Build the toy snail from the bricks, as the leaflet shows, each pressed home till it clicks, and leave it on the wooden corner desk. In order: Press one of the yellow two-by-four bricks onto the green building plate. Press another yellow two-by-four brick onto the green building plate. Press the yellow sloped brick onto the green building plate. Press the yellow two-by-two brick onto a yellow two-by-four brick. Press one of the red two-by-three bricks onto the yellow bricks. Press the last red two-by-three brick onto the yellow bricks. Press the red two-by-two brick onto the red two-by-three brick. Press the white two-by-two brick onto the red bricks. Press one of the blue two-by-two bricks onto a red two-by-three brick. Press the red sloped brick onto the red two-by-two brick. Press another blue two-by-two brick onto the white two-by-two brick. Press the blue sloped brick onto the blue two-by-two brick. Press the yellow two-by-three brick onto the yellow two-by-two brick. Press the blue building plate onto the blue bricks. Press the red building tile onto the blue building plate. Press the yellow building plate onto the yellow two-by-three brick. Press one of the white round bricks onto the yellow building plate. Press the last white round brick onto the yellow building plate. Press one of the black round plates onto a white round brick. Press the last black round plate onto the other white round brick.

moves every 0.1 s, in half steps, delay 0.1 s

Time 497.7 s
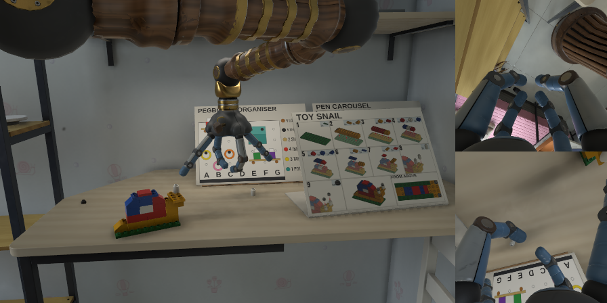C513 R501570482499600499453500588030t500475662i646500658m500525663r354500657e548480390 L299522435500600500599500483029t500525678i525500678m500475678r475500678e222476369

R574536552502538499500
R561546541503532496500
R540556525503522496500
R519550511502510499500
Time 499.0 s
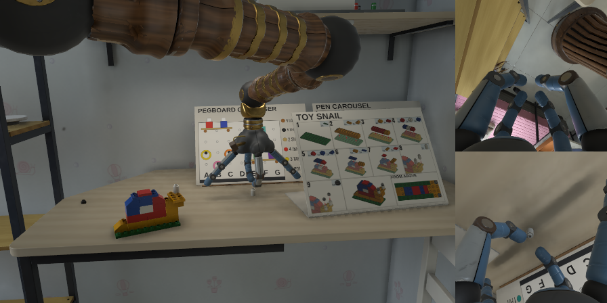C513 R518587494500600500482500598030t500475662i645500658m500525663r354500657e544491395 L300522435500600500599500483029t500525678i525500678m500475678r475500678e222475369

R501526493
R500524496
R499516498
R500506500
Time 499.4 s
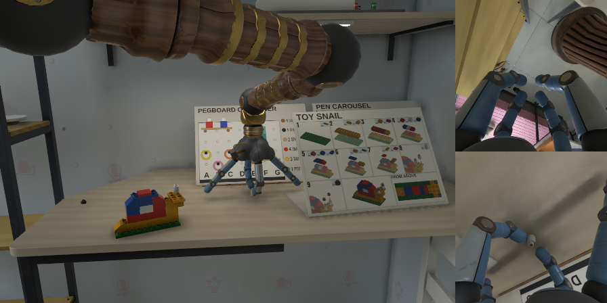C513 R518592493500600499482501598030t500475662i645500658m500525663r354500657e544495395 L300522435500600500599500483029t500525678i525500678m500475678r475500678e222475369

hold
hold
Rt500501500m500498500
R501500497t500504500m500495500
hold
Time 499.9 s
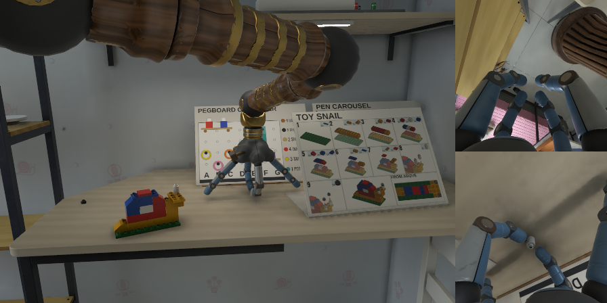C513 R518593493500600500482500598030t500475662i645500658m500525663r354500657e544495395 L300522435500600500599500483029t500525678i525500678m500475678r475500678e222475369

R501498497t500504500m500495500
Rt500504500m500495500
Rt500504501m500495500
Rt500504501m500495500
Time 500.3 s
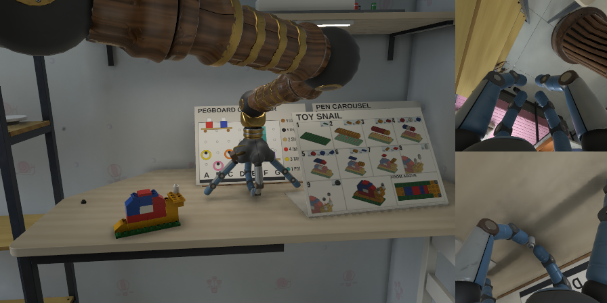C513 R518593493500600500482500598018t500481662i645500658m500519663r354500657e544496395 L300522435500600500599500483029t500525678i525500678m500475678r475500678e222475369

Rt500505500m500495500
Rt500501499m500498499
Rt500504496i496500503m500493494r504500504
Rt500507493i492500506m500488489r507500506
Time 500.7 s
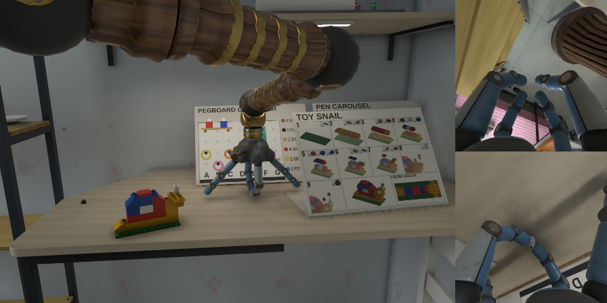C513 R518593493500600500482500598012t500484664i645500658m500516664r354500657e544495395 L300522435500600500599500483029t500525678i525500678m500475678r475500678e222475369

R501492497t500509493i492500506m500486489r507500506
R500482496i492500506m500487491r508500506
R498466496i492500506r508500506e501480502
R495452496i492500505r508500506e503472501
